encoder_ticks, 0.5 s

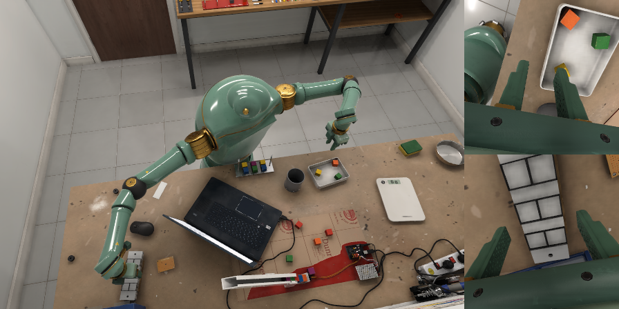R joints 146 89 -120 55 -132 117 141, 393 -739 836, -1 0 -100, 57 82 0, 78. L joints 118 69 -76 128 154 -132 3, 434 296 914, 0 0 -100, 96 -28 0, 31. Torso joints 139. Base. Camera 780 -519 2036, -43 30 -85, 57 82 0
3704,3059,678,2672,544,3380,3657,78,3386,2836,1179,3501,3802,542,2082,31,139,0,0,2048

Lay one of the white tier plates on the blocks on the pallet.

3656,3069,660,2682,628,3289,3708,78,3386,2836,1179,3501,3802,542,2082,31,139,0,0,2048
